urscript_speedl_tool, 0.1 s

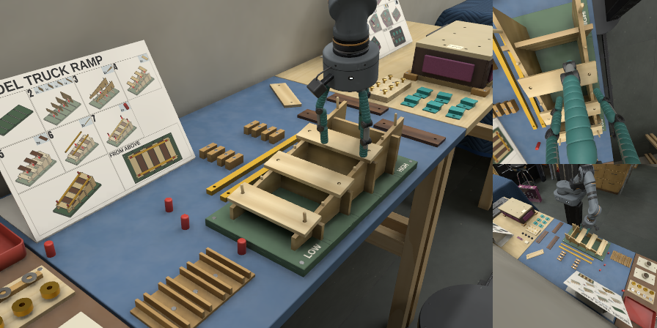R 212 458 902, 13 98 16, 98 -10 -17, 87. Base. Camera 572, 0 50 87, 100 0 0

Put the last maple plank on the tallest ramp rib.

speedl(in_tool([0.000, 0.000, 0.000, 0.00, 0.00, 0.00]), a=5)
rq_move(81)
set_base([0.000, 0.000, 0.00])
